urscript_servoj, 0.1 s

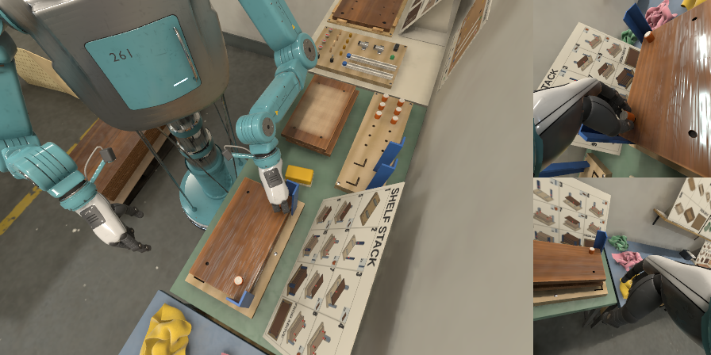R joints 17 30 -25 124 24 -84 44, 433 -163 221, -1 25 -97, 100 -1 -1, 47, tips 16 4 125, 16 89 125, 6 44 74. L joints 27 27 -47 105 7 -78 44, 469 161 130, 1 10 -100, -100 6 0, 11, tips 15 -33 125, 24 -60 126, 6 -59 125. Torso joints 440. Base. Camera 719 62 808, -43 13 -89, 41 91 -6
servoj([0.3027, 0.5176, -0.4282, 2.1663, 0.4193, -1.4650, 0.7687]) # right
rq_move(131) # right
set_thumb([0.016, 0.004, 0.125]) # right
set_index([0.016, 0.089, 0.125]) # right
set_middle([0.006, 0.044, 0.074]) # right
servoj([0.4719, 0.4780, -0.8157, 1.8290, 0.1197, -1.3613, 0.7739]) # left
rq_move(225) # left
set_thumb([0.015, -0.033, 0.125]) # left
set_index([0.024, -0.060, 0.126]) # left
set_middle([0.006, -0.059, 0.125]) # left
set_torso([0.440])
set_base([0.000, 0.000, 0.0000])

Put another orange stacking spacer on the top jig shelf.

set_index([0.016, 0.089, 0.126]) # right
servoj([0.4686, 0.4765, -0.8175, 1.8210, 0.1151, -1.3521, 0.7754]) # left
rq_move(255) # left
set_thumb([0.016, -0.045, 0.122]) # left
set_index([0.023, -0.052, 0.123]) # left
set_middle([0.006, -0.055, 0.124]) # left
set_base([0.000, 0.000, 0.0001])
